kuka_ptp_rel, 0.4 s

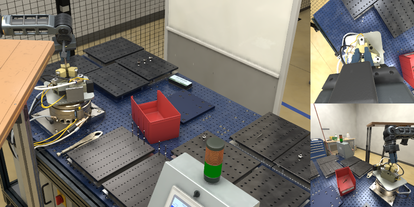R joints -25 102 87 106 105 95 79, 869 -183 321, 44 16 -88, 36 -93 0, 15. Torso joints 406. Camera -909 -669 1225, 84 4 -54, 5 -100 1

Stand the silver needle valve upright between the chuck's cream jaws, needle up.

PTP_REL {A1 -0.01, A2 -0.10, A3 0.14, A4 0.05, A5 0.12, A6 -0.10, A7 -0.06}
GRIP(30.1)
